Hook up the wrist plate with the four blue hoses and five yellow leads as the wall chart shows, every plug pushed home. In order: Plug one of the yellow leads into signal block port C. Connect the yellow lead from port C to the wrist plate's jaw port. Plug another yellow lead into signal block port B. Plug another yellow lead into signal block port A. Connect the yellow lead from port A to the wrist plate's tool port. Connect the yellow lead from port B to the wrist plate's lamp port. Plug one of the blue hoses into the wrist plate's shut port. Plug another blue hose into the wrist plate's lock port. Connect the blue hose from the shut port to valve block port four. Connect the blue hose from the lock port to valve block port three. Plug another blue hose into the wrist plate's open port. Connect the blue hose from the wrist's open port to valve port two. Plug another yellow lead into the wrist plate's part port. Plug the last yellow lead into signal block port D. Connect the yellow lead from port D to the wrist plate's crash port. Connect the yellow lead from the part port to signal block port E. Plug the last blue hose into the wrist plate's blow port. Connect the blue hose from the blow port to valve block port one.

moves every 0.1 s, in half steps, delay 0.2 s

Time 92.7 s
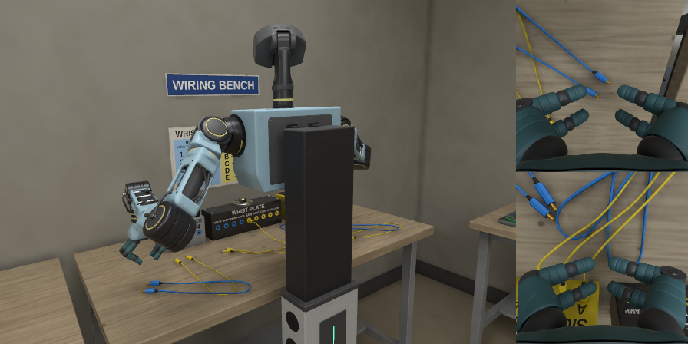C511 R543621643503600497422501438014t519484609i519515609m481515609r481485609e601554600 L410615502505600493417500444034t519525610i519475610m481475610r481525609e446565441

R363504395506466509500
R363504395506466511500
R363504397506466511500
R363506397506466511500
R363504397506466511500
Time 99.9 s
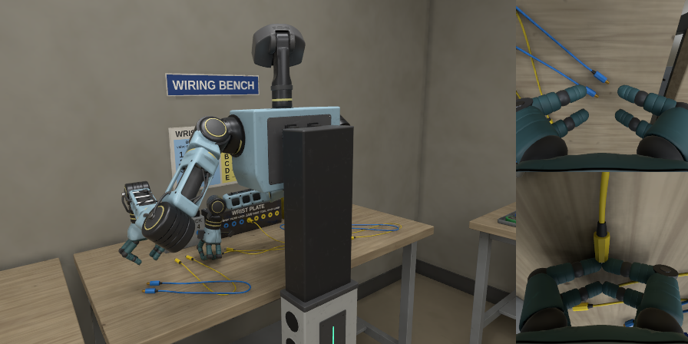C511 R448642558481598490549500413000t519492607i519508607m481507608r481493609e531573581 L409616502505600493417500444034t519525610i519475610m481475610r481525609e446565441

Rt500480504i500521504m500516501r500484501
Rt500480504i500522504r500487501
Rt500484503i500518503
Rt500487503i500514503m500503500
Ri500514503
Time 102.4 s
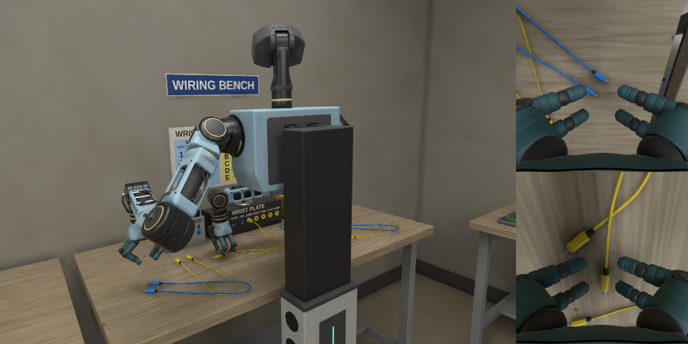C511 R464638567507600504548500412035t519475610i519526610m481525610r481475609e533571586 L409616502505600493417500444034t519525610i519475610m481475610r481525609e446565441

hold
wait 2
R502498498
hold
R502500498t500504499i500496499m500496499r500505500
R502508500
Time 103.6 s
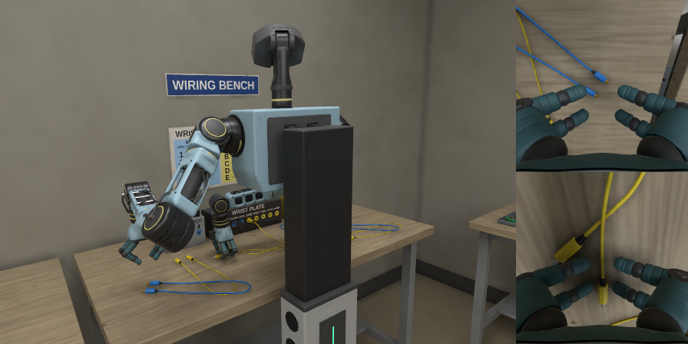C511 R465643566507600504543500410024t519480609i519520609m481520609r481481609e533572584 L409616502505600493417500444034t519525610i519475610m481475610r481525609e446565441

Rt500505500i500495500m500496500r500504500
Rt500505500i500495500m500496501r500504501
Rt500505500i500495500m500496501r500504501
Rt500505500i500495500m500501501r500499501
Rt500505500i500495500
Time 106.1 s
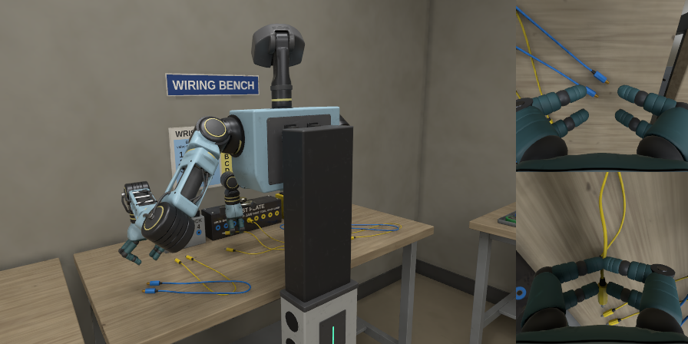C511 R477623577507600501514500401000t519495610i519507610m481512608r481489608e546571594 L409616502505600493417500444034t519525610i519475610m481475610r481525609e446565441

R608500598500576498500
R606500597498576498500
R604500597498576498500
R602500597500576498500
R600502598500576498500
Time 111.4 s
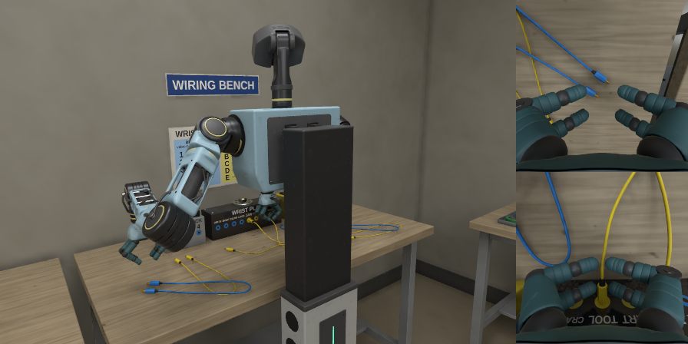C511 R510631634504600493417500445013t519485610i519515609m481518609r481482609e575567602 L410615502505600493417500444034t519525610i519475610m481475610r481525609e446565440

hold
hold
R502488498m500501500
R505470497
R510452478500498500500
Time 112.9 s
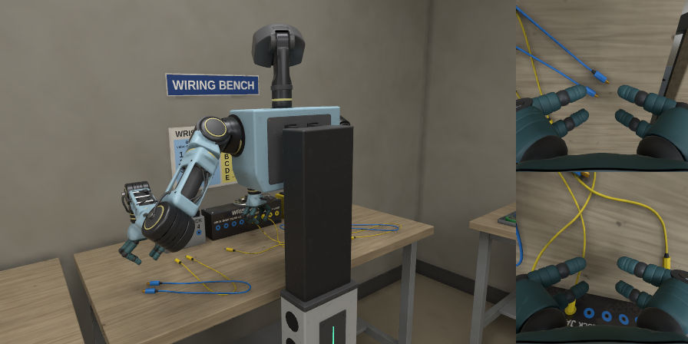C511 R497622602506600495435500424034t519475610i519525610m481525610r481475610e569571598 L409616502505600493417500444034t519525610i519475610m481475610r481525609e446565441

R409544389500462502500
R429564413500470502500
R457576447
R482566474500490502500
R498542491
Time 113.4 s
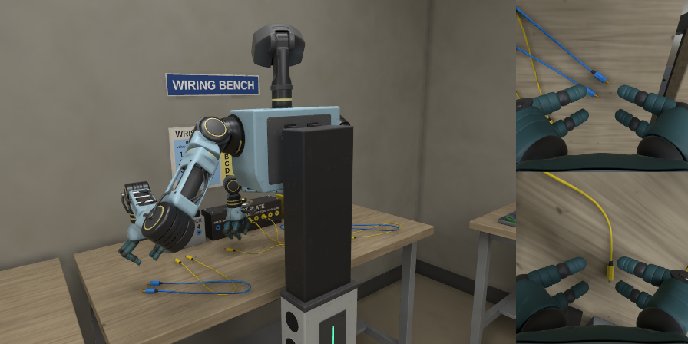C511 R476630577508600497460500408034t519475610i519525610m481525610r481475610e549575590 L409616502505600493417500444034t519525610i519475610m481475610r481525609e446565441

R502520498
hold
hold
hold
R502518498500508502500t500504499i500497499m500496499r500504499
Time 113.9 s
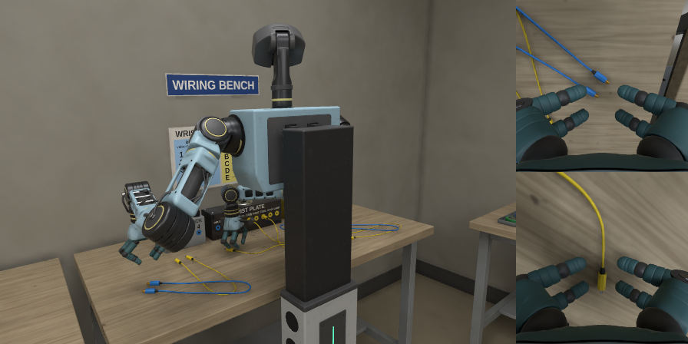C511 R475637575508600497463500407034t519475610i519525610m481525610r481475610e546576587 L410615502505600493417500444034t519525610i519475610m481475610r481525609e446565441

R502534498500512502500
R502540498500512500500t500504499i500497499r500504499
R502534498t500505500i500495500m500495500r500505500
R504522499t500505500i500495500m500495500r500505500
Rt500505500i500495500m500495500r500505500
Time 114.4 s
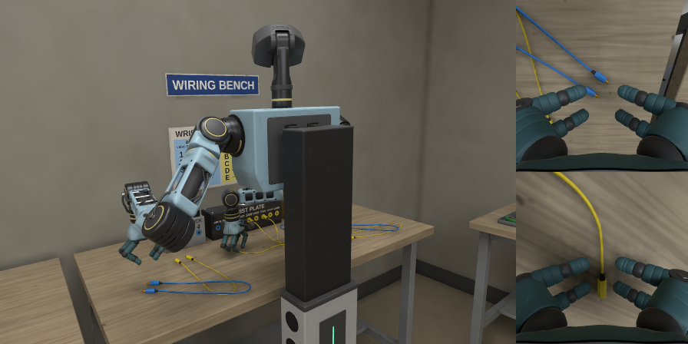C511 R474641575507600496458500409028t519478609i519523609m481522609r481478609e546577586 L409616502505600493417500444034t519525610i519475610m481475610r481525609e446565441

Rt500505500i500495500m500495500r500505500
Rt500505500i500495500m500496501r500504501
Rt500505500i500495500m500496501r500504501
Rt500505500i500495500m500496501r500504501
Rt500505500i500495500m500496501r500504501
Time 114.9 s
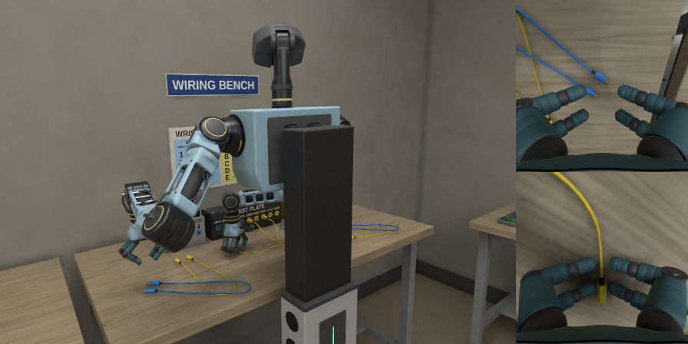C511 R474643575507600497457500410012t519487609i519515609m481515608r481485608e546577585 L410616502505600493417500444034t519525610i519475610m481475610r481525609e446565441

Rt500505500i500495500m500501501r500498501
Rt500505500i500495500m500502501r500498501
Rt500505500i500495500
Rt500505500i500495500
R504504501t500506499i500494499
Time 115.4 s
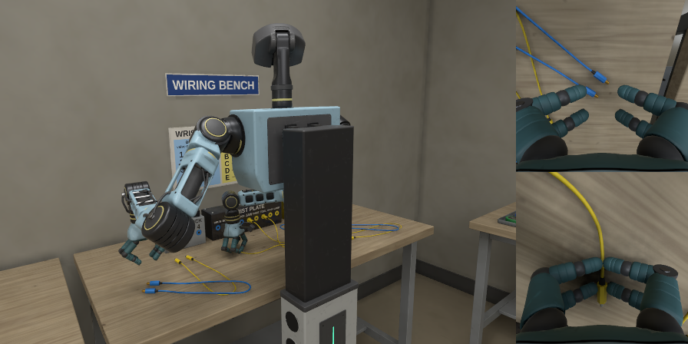C511 R474643575506600497457500410000t519493609i519509610m481513608r481487608e546577585 L409616502505600493417500444034t519525610i519475610m481475610r481525609e446565441

Rt500501498i500498498m500501501r500499501
Rt500504496i500493495m500495498r500505498
Rt500508493i500488490m500490494r500510494
Rt500510492i500485488m500487492r500513492
hold
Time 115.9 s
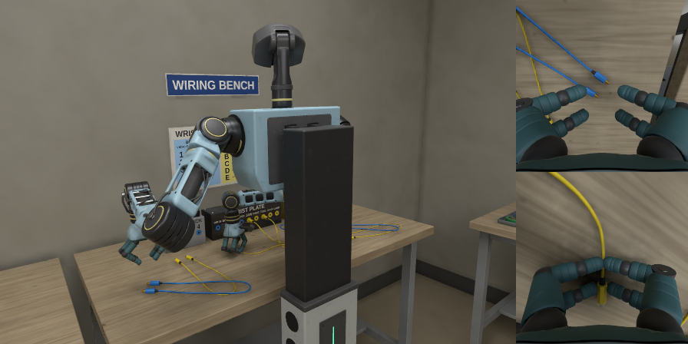C511 R474643575507600497457500410000t519495610i519508610m481513607r481487607e546577585 L409616502505600493417500444034t519525610i519475610m481475610r481525609e446565441

hold
R504482501
R506458501
R511420506500502500500
R523398517500506500500
R551398540500512500500
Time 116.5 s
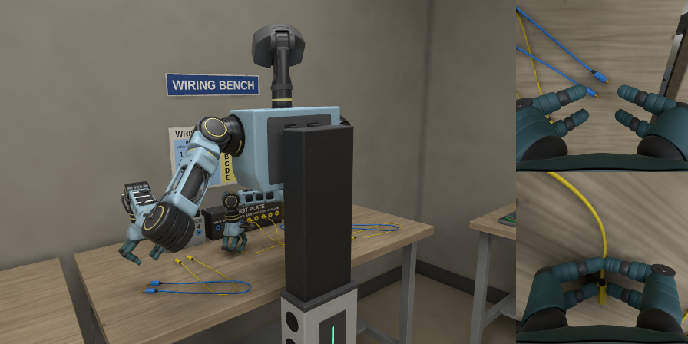C511 R475641575507600497457500410000t519496609i519507609m481512607r481488607e546577586 L409616502505600493417500444034t519525610i519475610m481475610r481525609e446565441

R579418568500518500500
R603448589500522498500
R616474599498526498500
R623490605498528498500e620480525
R624496607500528498500
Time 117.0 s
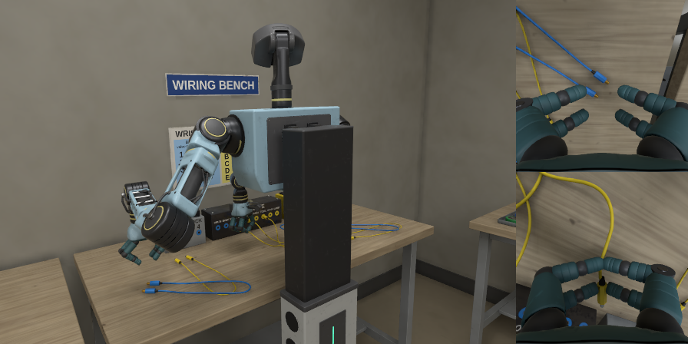C511 R484624584506600496450499414000t519496609i519507609m481512607r481488607e558575593 L409616502505600493417500444034t519525610i519475610m481475610r481525609e446565441

R625498605500528498500
R623500605500528498500
R620500606500528498500
R620500606500528498500
R620502608500528498500
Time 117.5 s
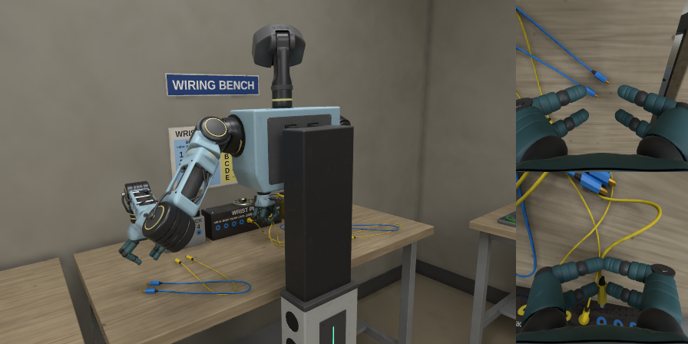C511 R508623605505600494434499425000t519496609i519507609m481512607r481488607e581569598 L410615502505600493417500444034t519525610i519475610m481475610r481525609e446565441

R614508609500528500500
R584526607502524500500
R550542601502518500500
R510542585
R487534567
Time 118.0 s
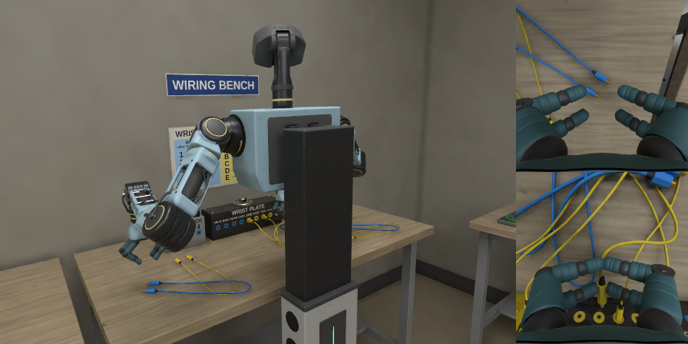C511 R529624624504600493422499438000t519496609i519507609m481512607r481488607e597559599 L410615502505600493417500444034t519525610i519475610m481475610r481525609e446565441

R480518539
R486508518502500498500
hold
hold
hold
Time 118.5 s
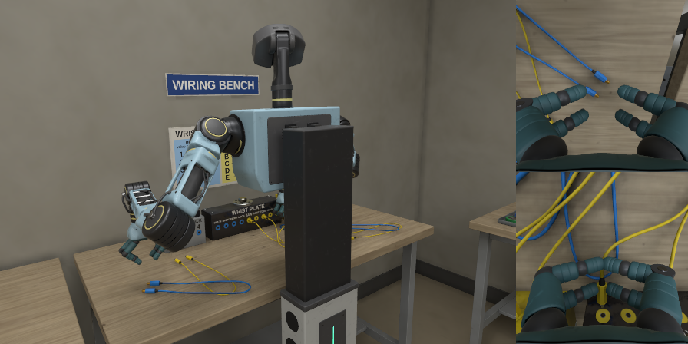C511 R531631639504600492418499442000t519496609i519507609m481512607r481488607e590562601 L409616503505600493417500444034t519525610i519475610m481475610r481525609e446565441

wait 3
R500500498
hold
hold
R493498507500502500500
R485498515500504500500
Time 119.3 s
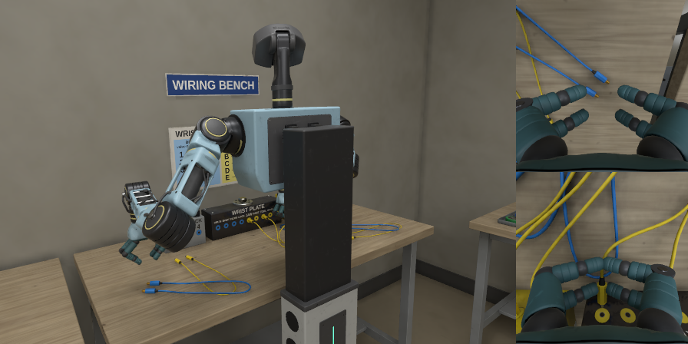C511 R530631640504600493418500442000t519496609i519507609m481512607r481488607e590562601 L410615502505600493417500444034t519525610i519475610m481475610r481525609e446565441

R484498519
R484498517
R488498518
R489498516
R489498516
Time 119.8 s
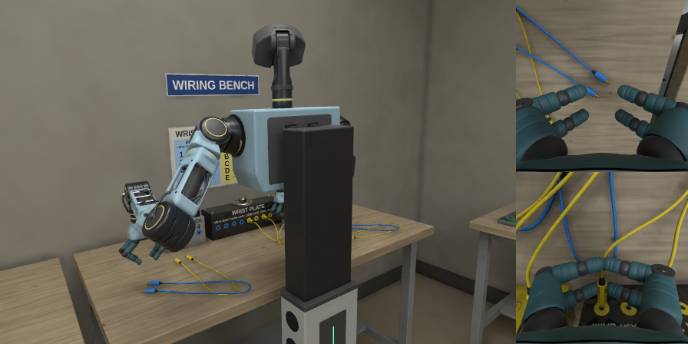C511 R528631642504600493417500444000t519496609i519507609m481512607r481488607e586562602 L410615502505600493417500444034t519525610i519475610m481475610r481525609e446565441

R488498518
R488500518
R488498518
R489498516
hold
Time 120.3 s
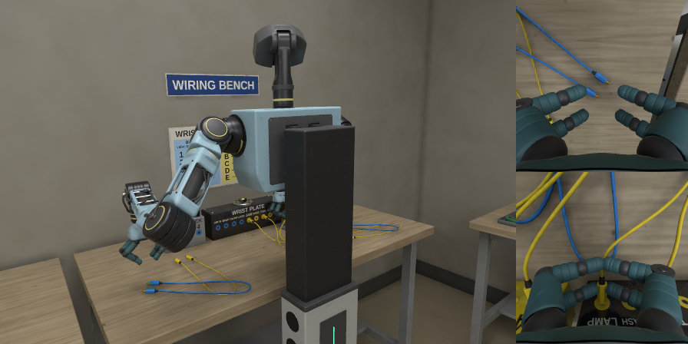C511 R526631645504600493417500444000t519496609i519507609m481511607r481488607e583563603 L410615502505600493417500444034t519525610i519475610m481475610r481525609e446565441

R500500502
R503500496
R503500494
hold
hold
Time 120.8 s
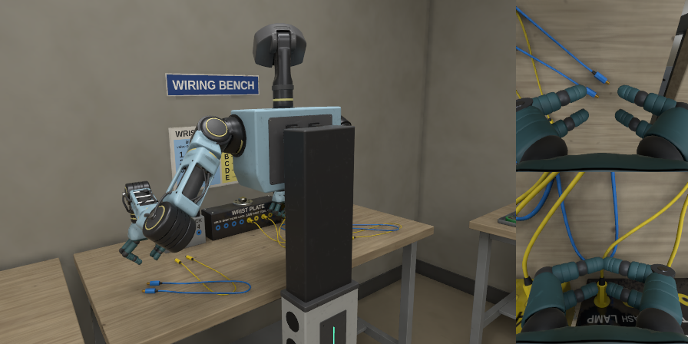C511 R526631646504600493417500444000t519496609i519507609m481511607r481488608e583563603 L410615502505600493417500444034t519525610i519475610m481475610r481525609e446565441

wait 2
Rt500506494i500489491m500491494r500509494
Rt500496498i500500496m500500498r500501498
Rt500486500i500513499m500510501r500490501
Rt500482501i500518501m500514502r500487502
Rt500483502i500517502m500514503r500486503
Rm500508502r500492502
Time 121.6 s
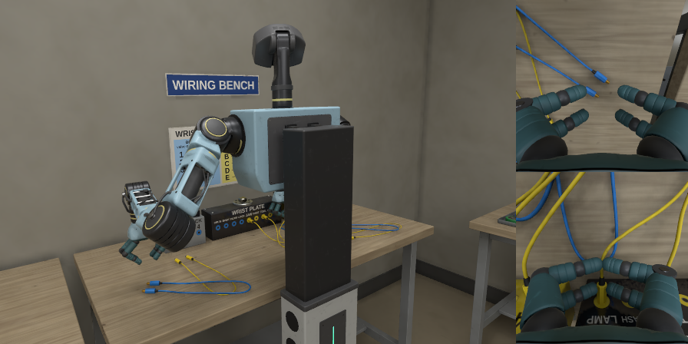C511 R526631645504600493417500444002t519491608i519509608m481513607r481486608e583563603 L410615502505600493417500444034t519525610i519475610m481475610r481525609e446565441

Rt500496500i500504500m500503501r500497500
hold
R502488498
R503470496
R516452479
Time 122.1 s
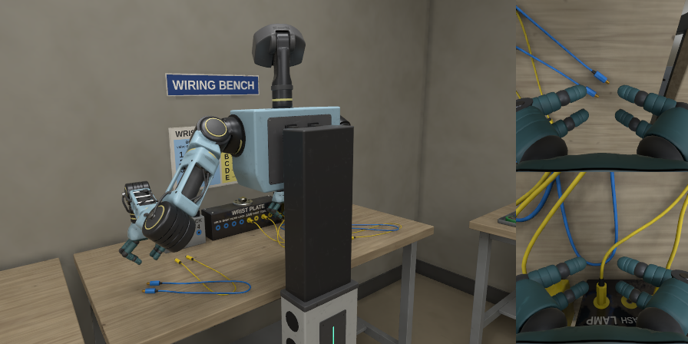C511 R526631645504600493417500444034t519475610i519525610m481526610r481475610e583563603 L410615502505600493417500444034t519525610i519475610m481475610r481525609e446565441

R540440451
R574442420
R608450402
R634460395
R648466396498500500500
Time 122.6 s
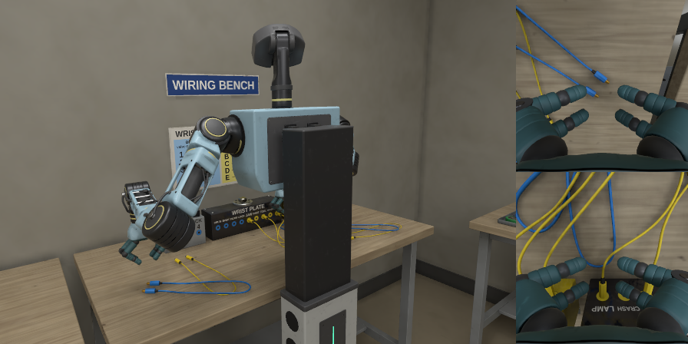C511 R529624641504600494417500444034t519475610i519525609m481526610r481475609e593559602 L409616503505600493417500444034t519525610i519475610m481475610r481525609e446565441

R648468398
R641470400
R623472411e501252504
R599476427494500499500e478310498
R570480450
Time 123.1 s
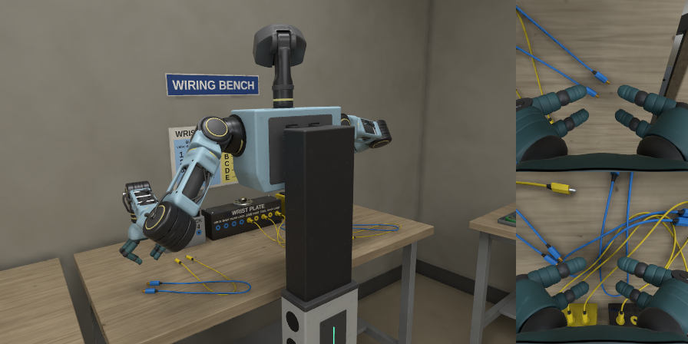C511 R559616620504600496417501444034t519475610i519525609m481526610r481475609e618525596 L410615502505600493417500444034t519525610i519475610m481475610r481525609e446565441

R544488472
hold
hold
hold
hold
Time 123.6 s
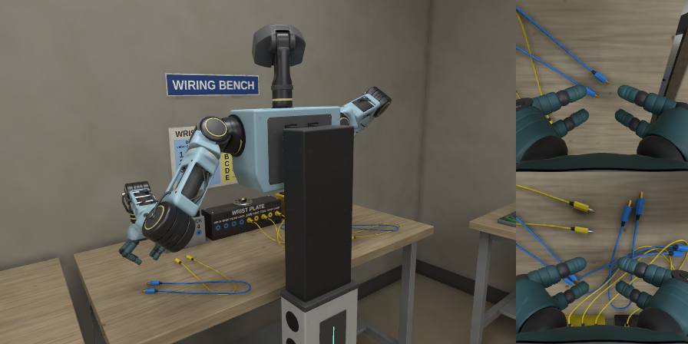C511 R572613611504600494417500444034t519475610i519525609m481526610r481475609e615499596 L410615502505600493417500444034t519525610i519475610m481475610r481525609e446565441

hold
B499495500
B499485500
B498474500
B497464500
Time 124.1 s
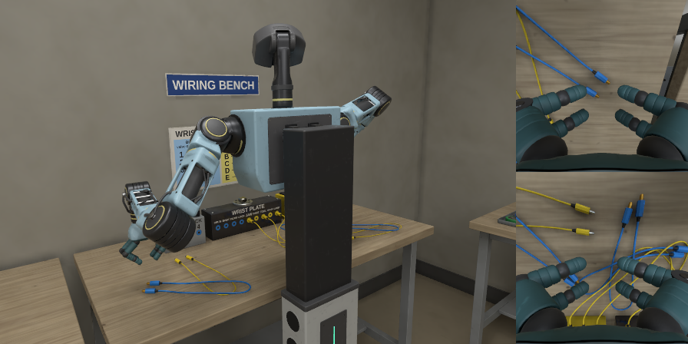C511 R573612611505600493417500444034t519475610i519525609m481526610r481475609e615499596 L410616503505600493417500444034t519525610i519475610m481475610r481525609e447565441

B496455500
B495447499
B494442499
B494439500
B494437500
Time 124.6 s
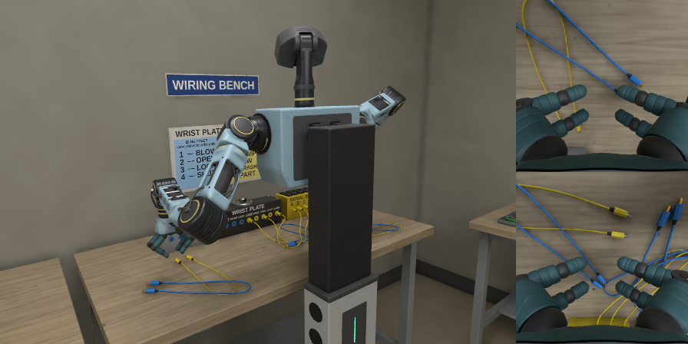C511 R594613622504600493417500444034t519475610i519525609m481526610r481475609e633499605 L431615514505600493417500444034t519525610i519475610m481475610r481525609e464565451

B494437500
B495439500
B495444500
B495450499
B496457499
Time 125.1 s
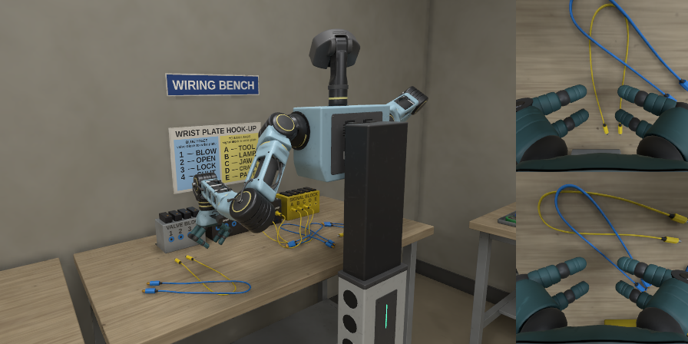C511 R623613638504600493417500444034t519475610i519525609m481526610r481475609e662499621 L460615530504600493417500444034t519525610i519475610m481475610r481525609e493565466

B497466500
B498476500
B499487500
hold
hold
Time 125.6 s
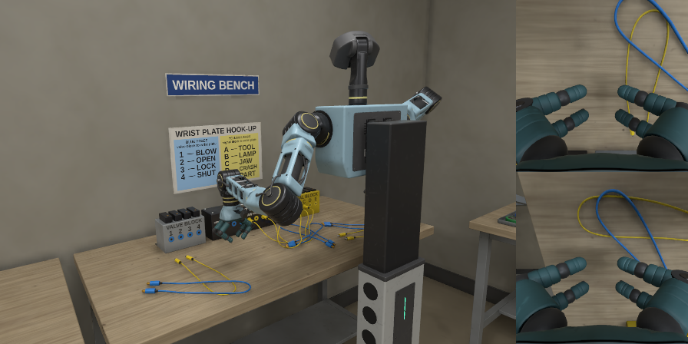C511 R640613646504600493417499444034t519475610i519525609m481526610r481475609e681499631 L476615539504600493417500445034t519525610i519475610m481475610r481525609e512565476

hold
hold
hold
L517502517504502503500t500496500i500505500m500505500r500495500
L532506535507502505500
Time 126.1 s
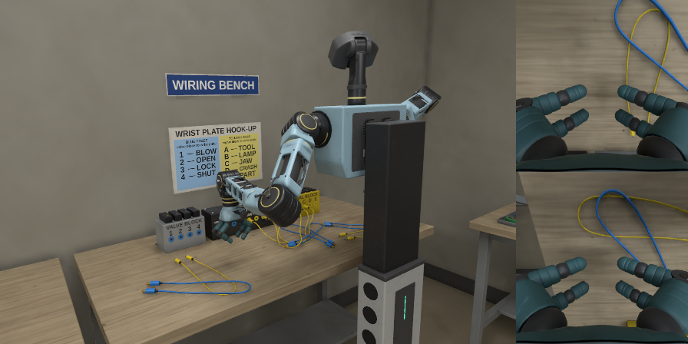C511 R639613646504600493417500444034t519475610i519525609m481526610r481475609e681499631 L476616539505600493417500445034t519525610i519475610m481475610r481525609e512565477

L554512561513504508500t500496500
L572518583516506511500t500494500i500505500m500505500r500495500
L587520602520508512500t500495498i500506497m500506497r500494497e515532529
L597522614524510513500t500497500i500503500m500503500r500497500e517540538
L603522621526510513500t500495496i500509495m500509495r500491495e522544547
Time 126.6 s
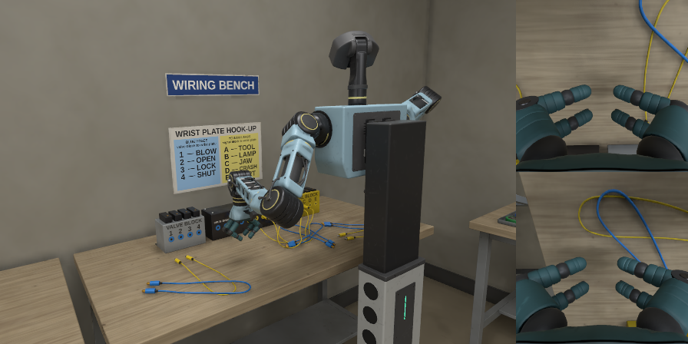C511 R639613646504600493417500444034t519475610i519525609m481526610r481475609e681499631 L483617547500600498416499446024t519520610i519480609m481480609r481520609e513567478

L605522624528510513500t500500501i500500501m500500501r500500501e525546553
L607522624528510513500e529548560
L605524622528510511500t500502502e535548564
L600530617526510511500e539544564
L592538607524510511500e540536558
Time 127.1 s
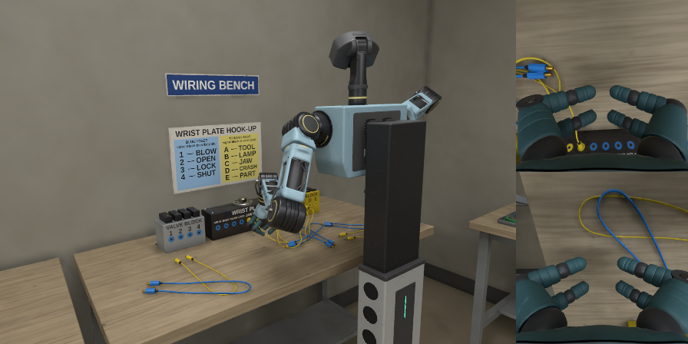C511 R639613646504600493417500444034t519475610i519525609m481526610r481475609e681499631 L504623573490598515412499452016t519517609i519485608m481485608r481515608e517576488

L569550578519506508500
L544554547513504505500
L521542520
L507526505
hold
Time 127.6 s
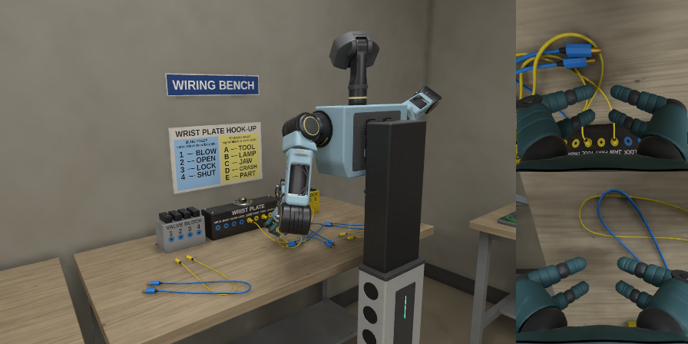C511 R639613647504600493417500444034t519475610i519525609m481526610r481475609e681499631 L518631591485595528410499456017t519517609i519484609m481484609r481516609e524583499

hold
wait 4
L498500498
hold
hold
L492518499500498498500
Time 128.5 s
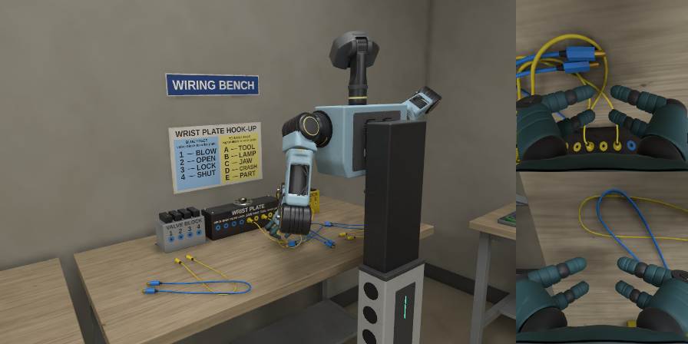C511 R639613647504600493417500444034t519475610i519525609m481526610r481475609e681499631 L519633592485595529410499456017t519517609i519484609m481484609r481516609e524583499

L486536497
L486548497
L491548496
L496536497
hold
hold
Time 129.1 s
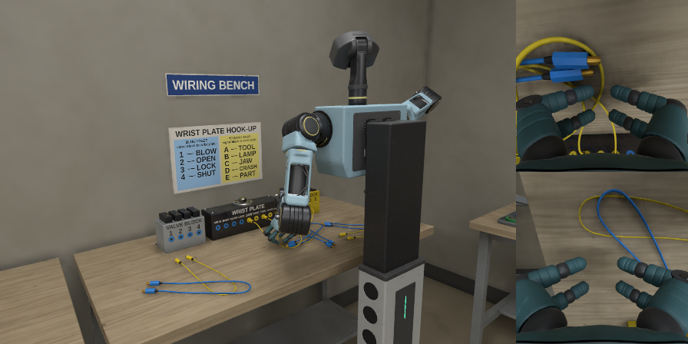C511 R639613647504600493417500444034t519475610i519525609m481526610r481475609e681499631 L517640592486595529411500455017t519517609i519484609m481484609r481517609e524583500

Li500499501
hold
hold
Lt500496501i500504501m500505500r500495500
hold
Lt500496501m500505500r500495500
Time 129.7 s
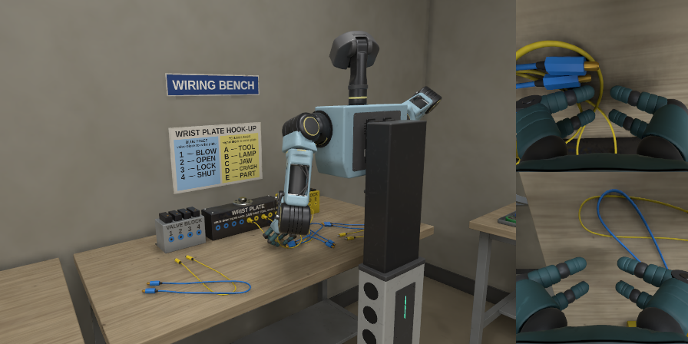C511 R639613647504600493417500444034t519475610i519525609m481526610r481475609e681499631 L517641592486595528411500455017t519517608i519484608m481484609r481517609e524583500

Lt500496501i500504501m500505500r500495500
Li500504501m500505500r500495500
Lt500496502m500505500r500495500
Lt500497502i500503502m500505500r500495500
Lt500497502i500503502m500504500r500496500
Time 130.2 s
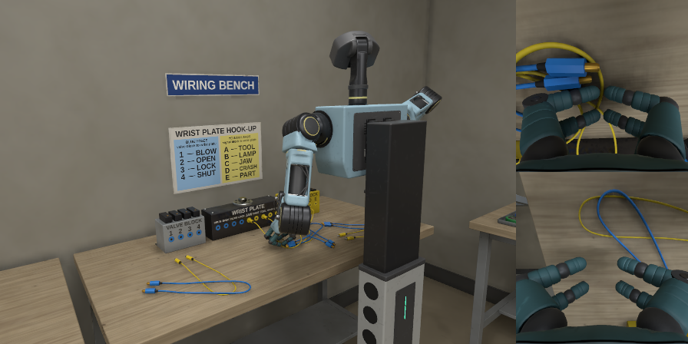C511 R639613646504600493417500444034t519475610i519525609m481526610r481475609e681499631 L517642592486595528411500455003t519510607i519490607m481491609r481509609e524583500

Lt500497502i500503502
Lt500496501i500504501m500506499r500494499
L498506498t500496501
Lt500495501i500504501r500494499
Lt500499499i500502499m500504496r500496496
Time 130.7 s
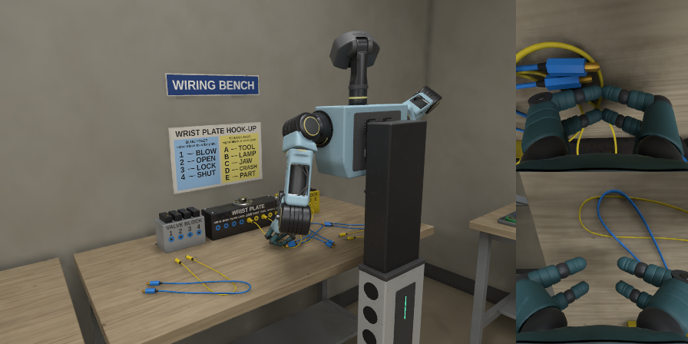C511 R640613646504600493417500444034t519475610i519525609m481526610r481475609e681499631 L517641592486595529411500455000t518506609i519493608m481494610r481506610e524583500

Lt500496497i500508495m500510492r500490492
Lt500493493i500513490m500515487r500485487
Lt500491493i500514490m500516486r500484486
hold
hold
hold
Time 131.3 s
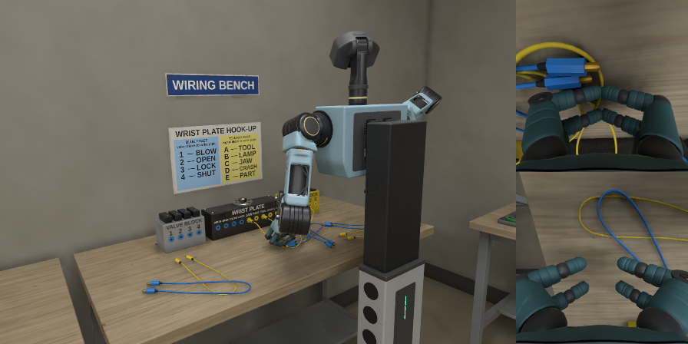C511 R640613646504600493417500444034t519475610i519525609m481526610r481475609e681499631 L517641592486595529411500455000t519505608i519493608m481495611r481505611e524583500

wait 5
L493502493502506500500
L487494485502520500500
L482478478502526500500
L482458478502526500500
L487444481500518500500t500493495i500510493m500512490r500488490
L494442489t500494496i500508494m500511491r500490491e484490489
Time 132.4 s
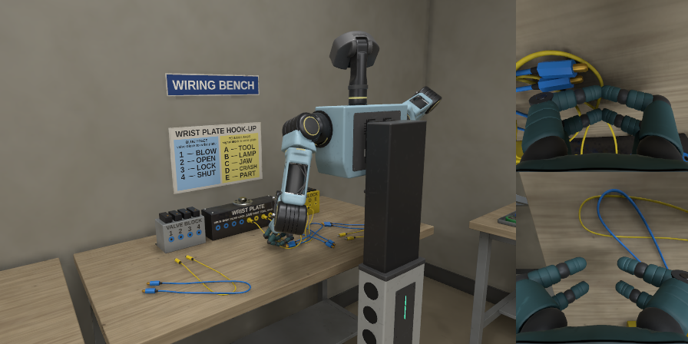C511 R639613647504600493417500444034t519475610i519525609m481526610r481475609e681499631 L516641590488595530408500462000t519505609i519493609m481495611r481505611e521582498

L497452493t500493495i500510493m500512490r500488490e495496495
L499470496i500511491m500513489r500487489
Li500510493m500512490r500488490
Lt500495497i500507496m500509494r500491494
hold
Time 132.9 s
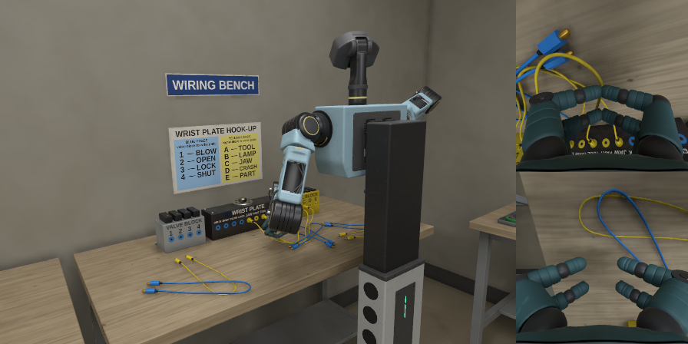C511 R639613647504600493417500444034t519475610i519525609m481526610r481475609e681499631 L514631588490595531405500469000t519505609i519493609m481495611r481505611e517579495

Li500507495m500509493r500491493
L502498498500498500500
L514492503500484500500
L529486508500468500500
L550482518500444500500
L566482527500426500500
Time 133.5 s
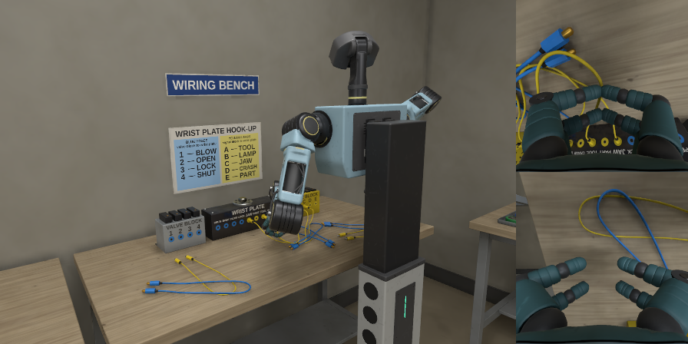C511 R639613647504600493417500444034t519475610i519525609m481526610r481475609e681499631 L515630589489595530406500465000t519505610i519493610m481495611r481505611e518580495

L578490539500416500500t500495496i500508494
L581500546500412502500t500494495i500509493m500511491r500489491
L579516547500416502500i500510492m500512490r500488490
L571530546502422502500t500493494i500511491m500513489r500487489
L551544534502442500500t500492493i500512490m500514487r500486487
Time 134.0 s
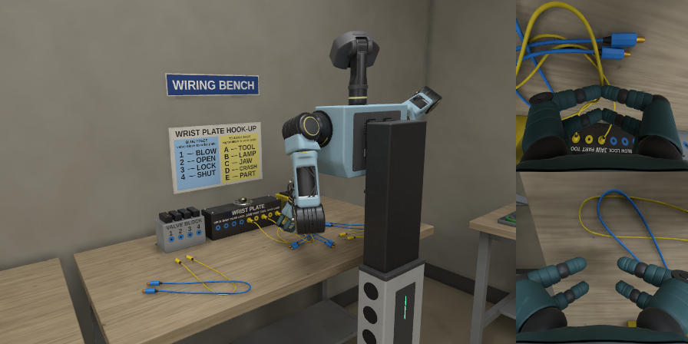C511 R639613647504600493417500444034t519475610i519525609m481526610r481475609e681499631 L528628595476595520435500424000t519505609i519493609m481495611r481505611e536586506

L533550520502464500500t500491492i500514488m500515486r500485486
L515540509502482500500t500491493i500513489
Lr500485487
Lm500515487
L500502498t500494495i500510493m500512491r500488491
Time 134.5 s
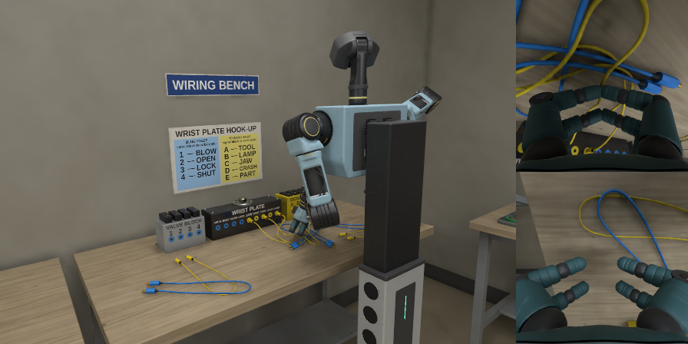C511 R639613647504600493417500444034t519475610i519525609m481526610r481475609e681499631 L536637601470595511464499407000t519505609i519493609m481495610r481505610e549586518

Lt500496497i500507496m500509494r500492494
hold
Lt500497497i500505496m500507494r500493494
Lt500503498i500500497m500500496r500500496
Lt500509500i500493499m500492498r500508498
Lt500511500i500490500m500489498r500511498
Lm500491500r500509500
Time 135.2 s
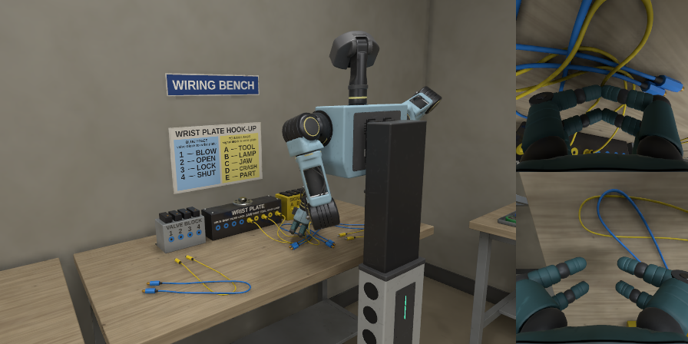C511 R639613647504600493417500444034t519475610i519525609m481526610r481475609e681499631 L536637601470595512464500407000t519505609i519493609m481495611r481506611e549586518

hold
hold
Lm500499500r500501500
L498488498
L498470498
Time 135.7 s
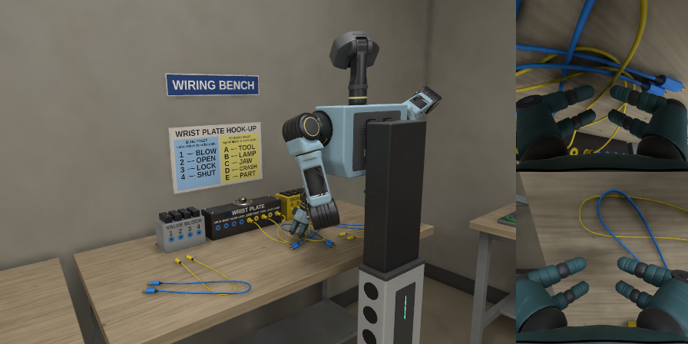C511 R639613647504600493417500444034t519475610i519525609m481526610r481475609e681499631 L536637601470595512464500407017t519517609i519483609m481484609r481516609e549586518

L496446491500492498500
L487422481498476498500
L476422465499452496500e513498505
L461444446497428493500e510498502
L452474432498408491500e507498495
